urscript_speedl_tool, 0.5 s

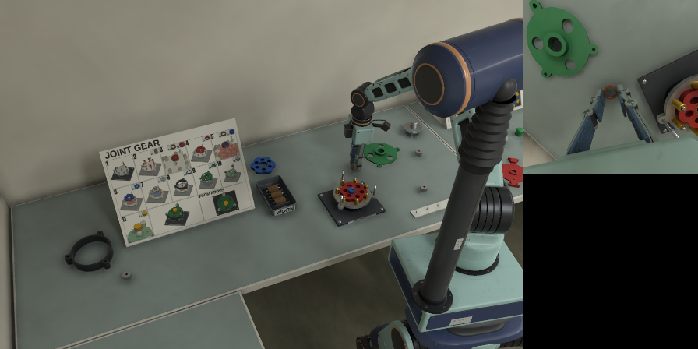R 296 1188 1361, 0 100 1, 14 1 -99, 29. Base. Camera 1224, -2 67 74, 100 2 0

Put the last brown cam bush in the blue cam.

speedl(in_tool([-0.063, 0.160, -0.150, -0.01, 0.00, -0.03]), a=5)
rq_move(222)
set_base([0.000, 0.000, 0.000])
